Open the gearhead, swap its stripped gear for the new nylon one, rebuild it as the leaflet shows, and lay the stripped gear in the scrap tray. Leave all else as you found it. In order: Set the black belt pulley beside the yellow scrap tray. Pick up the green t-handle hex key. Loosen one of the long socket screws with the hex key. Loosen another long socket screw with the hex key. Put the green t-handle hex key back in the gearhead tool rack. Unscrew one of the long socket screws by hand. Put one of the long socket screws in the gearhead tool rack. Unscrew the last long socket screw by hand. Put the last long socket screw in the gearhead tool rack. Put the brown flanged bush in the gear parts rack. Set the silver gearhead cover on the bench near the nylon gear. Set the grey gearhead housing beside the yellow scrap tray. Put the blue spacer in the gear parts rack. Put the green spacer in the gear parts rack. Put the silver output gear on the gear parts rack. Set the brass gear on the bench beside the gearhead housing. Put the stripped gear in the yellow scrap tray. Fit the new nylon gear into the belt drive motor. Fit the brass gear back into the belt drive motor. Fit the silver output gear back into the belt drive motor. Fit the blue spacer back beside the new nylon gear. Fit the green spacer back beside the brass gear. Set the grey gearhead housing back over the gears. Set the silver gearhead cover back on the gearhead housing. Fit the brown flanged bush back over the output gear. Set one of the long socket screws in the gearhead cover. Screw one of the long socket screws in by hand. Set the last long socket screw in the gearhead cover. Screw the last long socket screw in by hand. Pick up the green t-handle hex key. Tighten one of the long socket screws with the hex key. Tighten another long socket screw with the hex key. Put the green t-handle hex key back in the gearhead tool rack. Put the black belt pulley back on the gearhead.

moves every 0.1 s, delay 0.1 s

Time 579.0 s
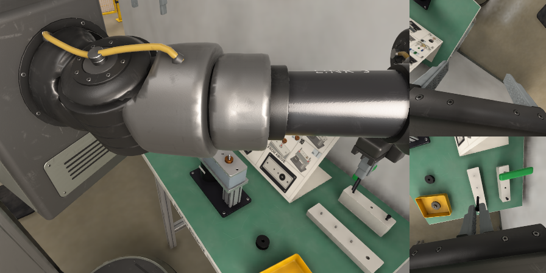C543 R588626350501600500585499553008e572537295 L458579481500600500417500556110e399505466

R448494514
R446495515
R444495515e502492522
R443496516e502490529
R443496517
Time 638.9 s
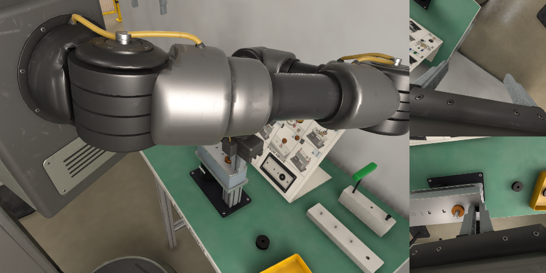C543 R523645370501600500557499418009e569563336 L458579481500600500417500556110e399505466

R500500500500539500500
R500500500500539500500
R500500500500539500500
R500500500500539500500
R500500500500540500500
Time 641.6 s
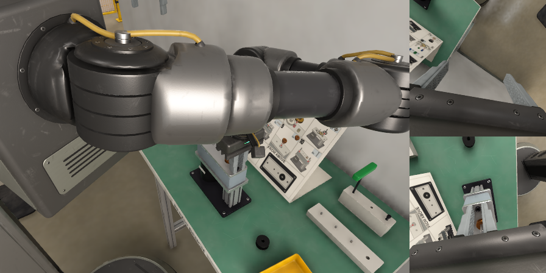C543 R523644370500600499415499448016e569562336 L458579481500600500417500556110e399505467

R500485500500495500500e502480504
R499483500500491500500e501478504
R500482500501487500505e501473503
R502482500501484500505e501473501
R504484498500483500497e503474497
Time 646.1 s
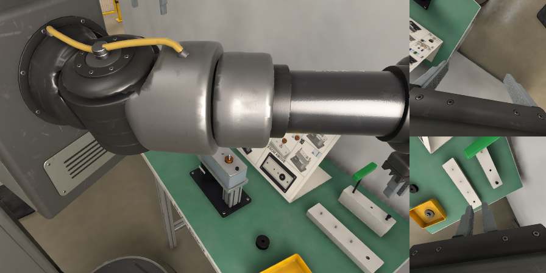C543 R610635342500600500596500527018e573540300 L458579481500600500417500556110e399505466

R530519513500483499500
R526526511500486499500
R517532507500490499500
R509536504
R504537501
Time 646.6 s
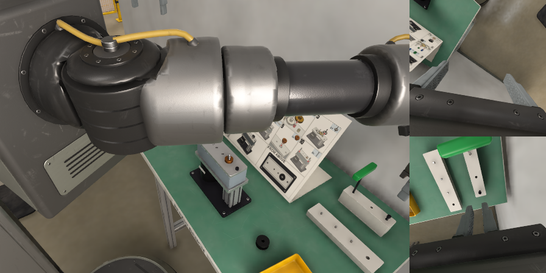C543 R624646347500600500586500551018e573549321 L458579481500600500417500556110e399505466

R502536500
R501530500
R500524500500499500500
R500515500
R499508500
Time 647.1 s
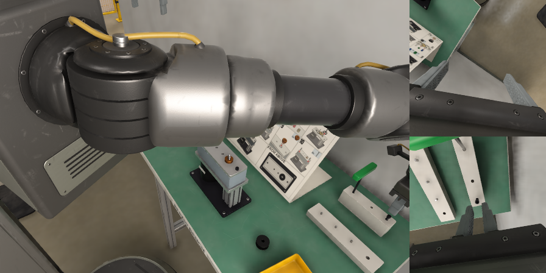C543 R625662348500600500585500553018e571562329 L458579481500600500417500556110e399505466

R500505500
R500504499
R500503499
hold
hold
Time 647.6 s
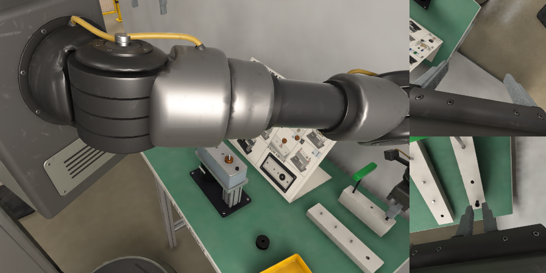C543 R625665347500600500585500553018e570565330 L458579481500600500417500556110e399505466

hold
R500501500
R500503500
R500505500
R500506500
R500506499
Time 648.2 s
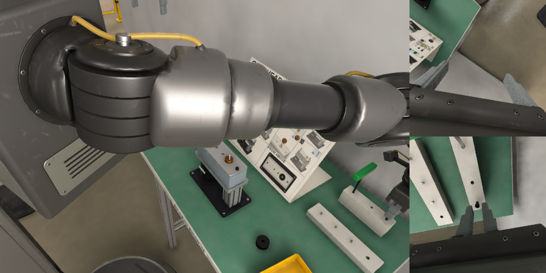C543 R625666348500600500585500553018e569567331 L458579481500600500417500556110e399505466

R499505499e498506501
R499503500e498505501
R499503501e498504501
Re498503501
hold
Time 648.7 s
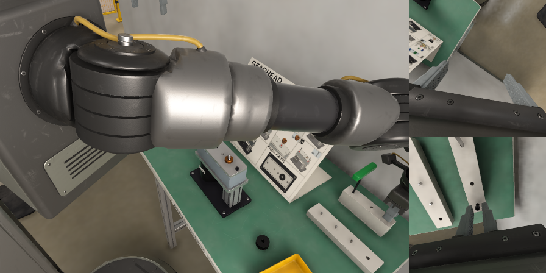C543 R625669348500600500585500553018e568570332 L458579481500600500417500556110e399505466

R500500500
hold
hold
R500500500501500500495
R499500500
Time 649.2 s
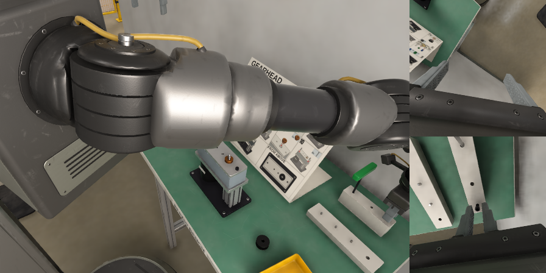C543 R625669348500600500585500553018e568570332 L458579481500600500417500556110e399505466

hold
R499500500
hold
hold
R500500500500500500487
hold
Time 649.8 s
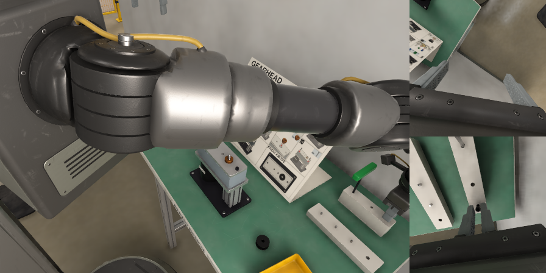C543 R624669348500600501585500553013e568570331 L458579481500600500417500556110e399505466

hold
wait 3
R500495500
R500491500
R500486499
R499485499
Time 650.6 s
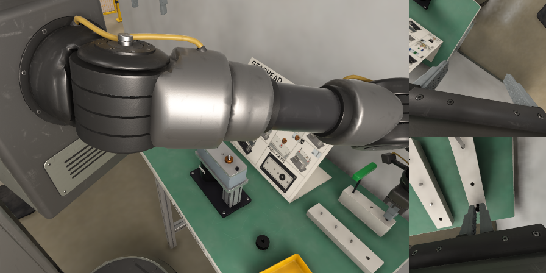C543 R624668348500600500585500553009e569568330 L458579481500600500417500556110e399505466

R499484500
R500485500
R500485501
R500485500
R500483500
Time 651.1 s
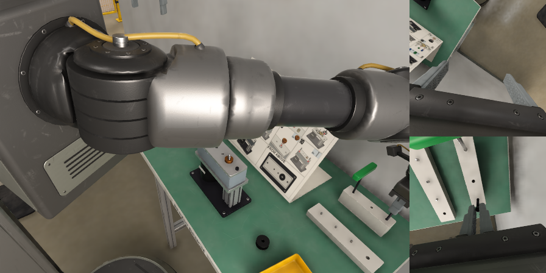C543 R624660348500600501585500553009e571561327 L458579481500600500417500556110e399505466

R499479499
R499471500
R500463499
R496460499
R490462498
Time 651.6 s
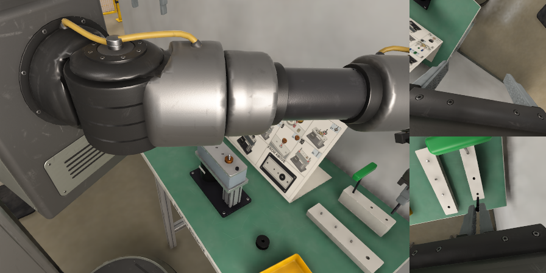C543 R624648348500600501585499553009e573551322 L458579481500600500417500556110e399505466

R481468498
R473474497
R463477498
R455479499
R452480501
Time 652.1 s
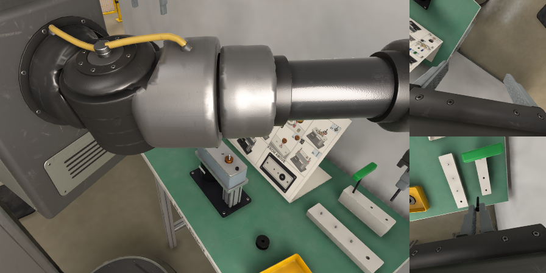C543 R614633347501600500585499553009e573539306 L458579481500600500417500556110e399505466

R452482503
R452485508
R452489514
R452492519
R453493524e502492515
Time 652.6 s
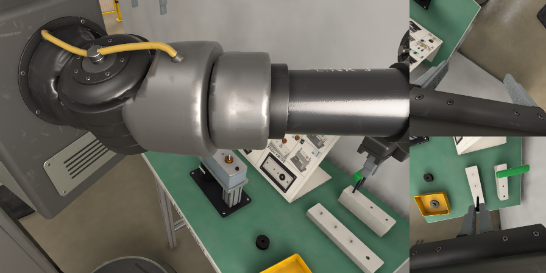C543 R590624349501600501585499553009e572536295 L458579481500600500417500556110e399505466

R453495526e502491523
R451496528
R450497528
R450496530
R450496529
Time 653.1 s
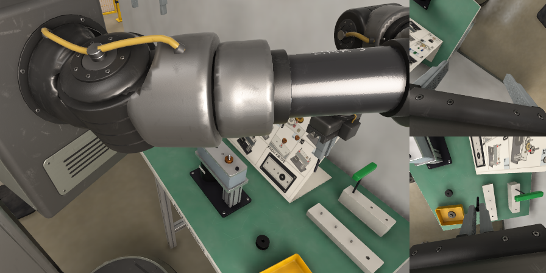C543 R567621362501600500585499553009e573533305 L458579481500600500417500556110e399505466

R450496528e496489545
R449495528e492481551
R449495529e488480555
R453495528
R455496527
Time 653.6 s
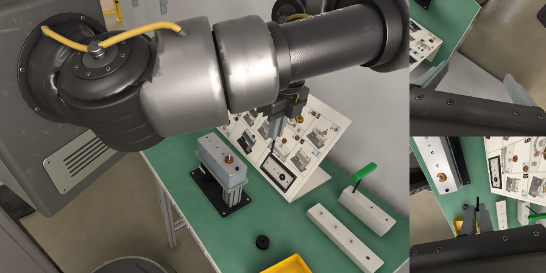C543 R542619377501600500585499553009e570526329 L458579481500600500417500556110e399504467

R458497526
R460499525
R460500525
R460501525e475497545
R460502525e473497543
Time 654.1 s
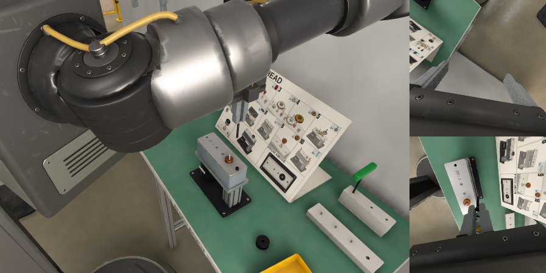C543 R521618390500600500585500553009e562524353 L458579481500600500417500556110e399505467

R461503523500500500500
R468505519
R476507514
R487512508
R495516503
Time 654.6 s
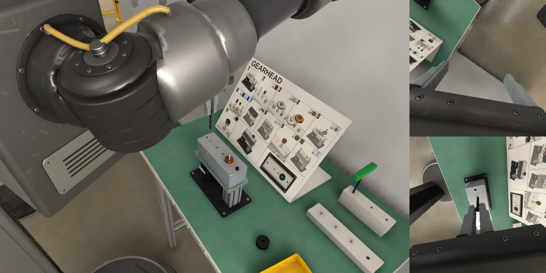C543 R504620401500600500585500553009e550525371 L458579481500600500417500556110e399505466

R499515500
R500512499
R500508500
R500506500
R500504500
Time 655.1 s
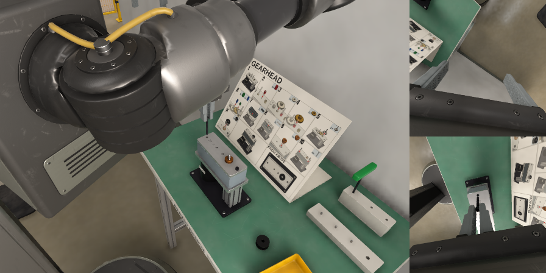C543 R503627402500600500585500553009e549530374 L458579481500600500417500556110e399505466

R500504500
hold
hold
hold
hold
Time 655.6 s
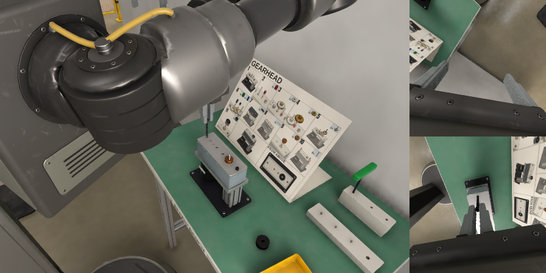C543 R503629402500600500585500553009e549532374 L458579481500600500417500556110e399505466

R500500500
R500501499
R501502499
R501502499
R500502500
R499503500
R499503500
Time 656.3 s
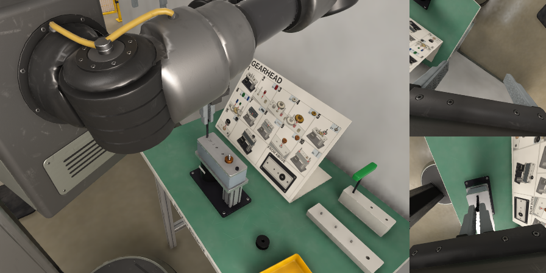C543 R503629402500600500585500553009e549532374 L458579481500600500417500556110e399505466

R500503499
R500503499
R500503500
R500503500
R500503500
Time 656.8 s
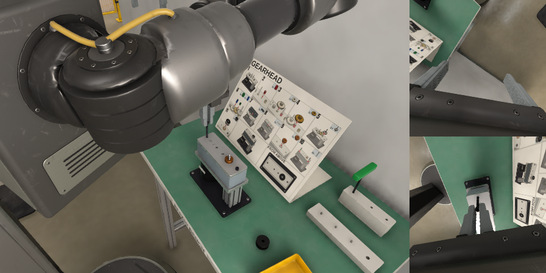C543 R503631402500600500585500553009e549534374 L458579481500600500417500556110e399505466

R500504500
R500505500
R500506500
R500506499
R500506499
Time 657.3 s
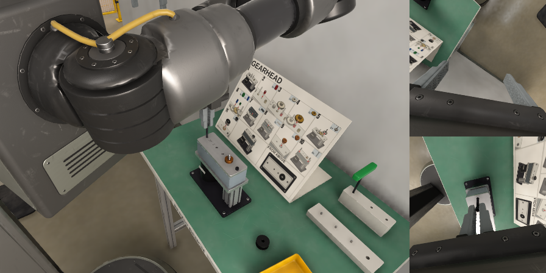C543 R503633402500600500585500553009e549536375 L458579481500600500417500556110e399505466

R500506500
R500506500
R500506500
R500505500
R500506500
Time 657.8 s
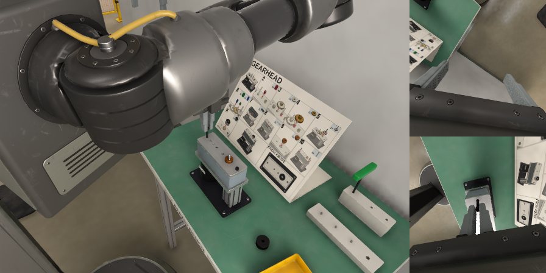C543 R503636402500600500585500553009e549538375 L458579481500600500417500556110e399505466

R500506499
R500506499
R500506500
R500506500
R500506500
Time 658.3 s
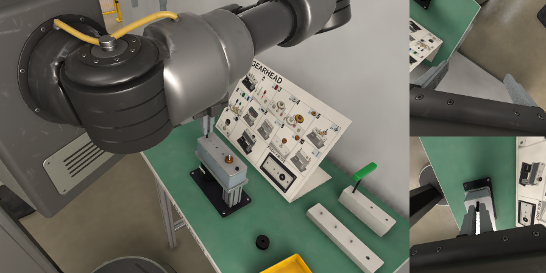C543 R503639402500600500585500553009e549541375 L458579481500600500417500556110e399505466

R500505500
R500504500
R500503500
R500503500
R500503500
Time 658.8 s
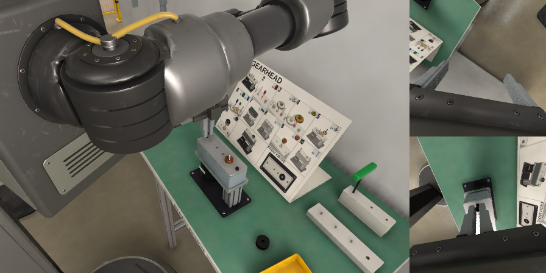C543 R503642402500600500585500553009e549543376 L458579481500600500417500556110e399505466

R500502500
R500502500
hold
R500502500
R500502500
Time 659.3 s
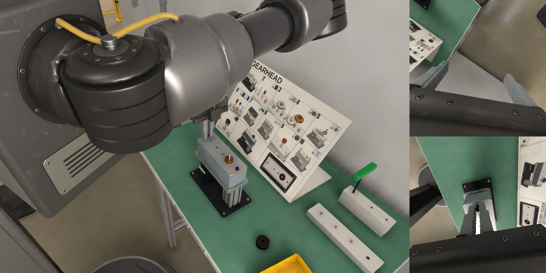C543 R503643402500600500585500553009e549544376 L458579481500600500417500556110e399505466

R500503499
R500502499
R500500500
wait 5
R500500500500500500506
hold
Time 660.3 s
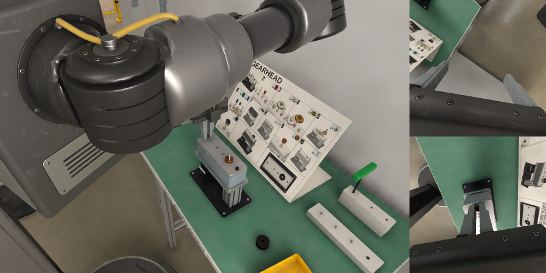C543 R503644402500600500585500553008e549544376 L458579481500600500417500556110e399505466

hold
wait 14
R501500500500504500500
R501500500500510500500
R500500500500515500500
R500500500500516500500
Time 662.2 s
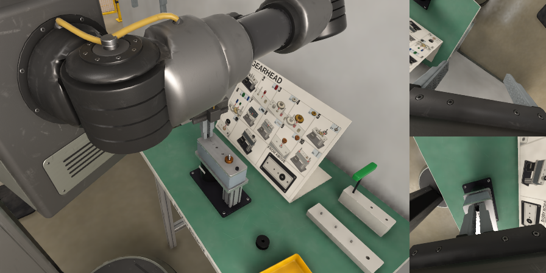C543 R503644402500600500588500548009e549545376 L458579481500600500417500556110e399505466

R500500500500517500500
R501500500500517500500
R501500500500517500500
R501500500500516500500
R500500500500517499500
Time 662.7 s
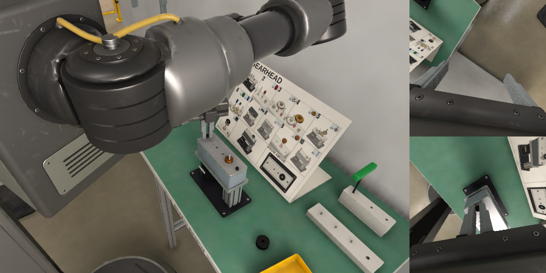C543 R503644402500600500598500521009e550546375 L458579481500600500417500556110e399505466

R500500500500517499500
R500500500500516500500
R500500500500516500500
R500500500500517500500
R500500500500517500500
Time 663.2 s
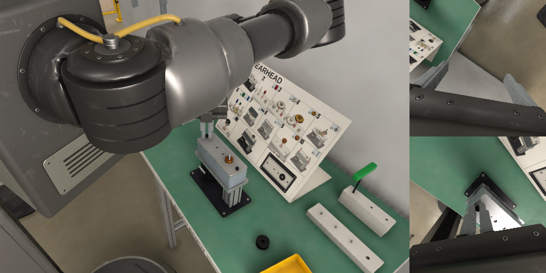C543 R503644402500600500600500492009e550547375 L458579481500600500417500556110e399505466

R500500500500516500500
R500500500500516500500
R500500500500517500500
R500500500500517500500
R500500500500513500500
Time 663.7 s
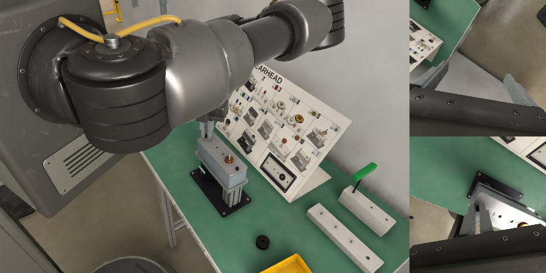C543 R503644402500600500593500464009e550548375 L458579481500600500417500556110e399505466

R500500500500507500500
hold
hold
R500500500500502500500
R500500500501516500500
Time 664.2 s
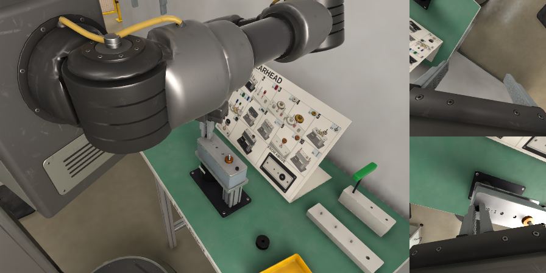C543 R503644402500600500588500452009e550549374 L458579481500600500417500556110e399505466

R500500500501531500500
R500500500500540500500
R500500500500542500500
R500500500500542500500
R500500500500542500500
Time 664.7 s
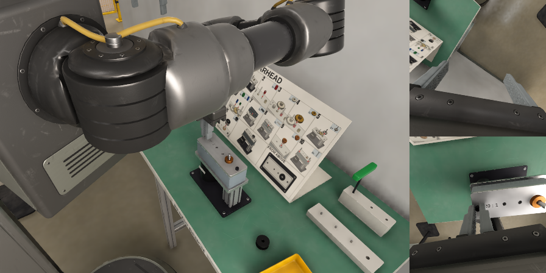C543 R503644402500600500555500417009e551551374 L458579481500600500417500556110e399505466

R500500500500542500500
R500500500500542500500
R500500500500542500500
R500500500500542500500
R500500500500542500500
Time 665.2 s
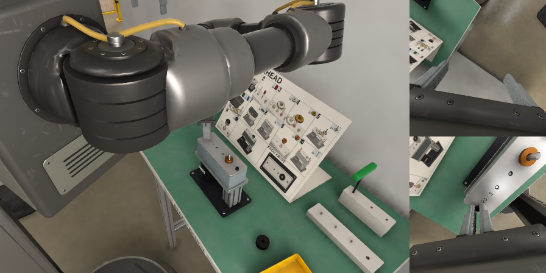C543 R503644402500600500486500401009e551554373 L458579481500600500417500556110e399505466

R500500500500542500500
R500500500500542500500
R500500500500542500500
R500500500501542500500
R500500500501542500500
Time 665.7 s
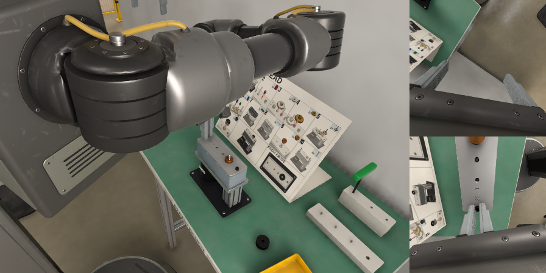C543 R503644402500600500424500436009e551557372 L458579481500600500417500556110e399505466

R500500500500542500500
R500500500500539500500
R500500500500526500500
hold
hold
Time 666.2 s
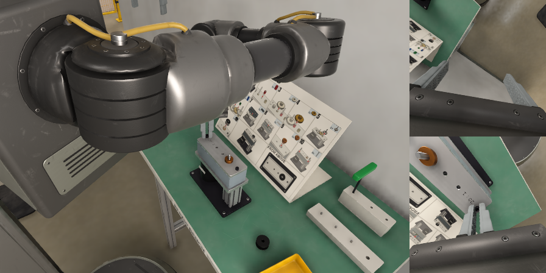C543 R503644402501600500400501495009e551559371 L458579481500600500417500556110e399505466

hold
R500500500500500500514
R500500500500500500507
hold
hold
R500500500500500500497
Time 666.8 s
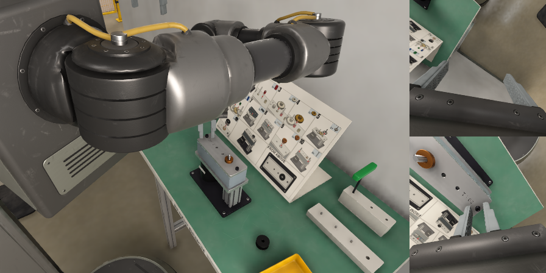C543 R503644402501600500400501497023e551560371 L458579481500600500417500556110e399505466

hold
hold
R500500499500500500496
hold
hold
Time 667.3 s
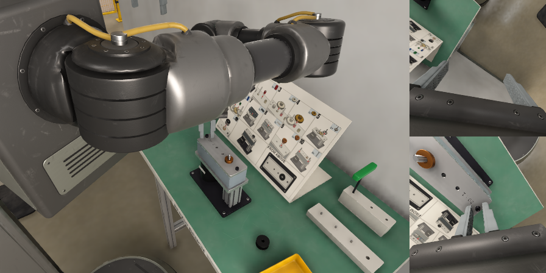C543 R503644402501600500400501497016e551560371 L458579481500600500417500556110e399505466

hold
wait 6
R499499500500493500500
R499499500500481500500
R500500500500471500500
R500500500500467500500
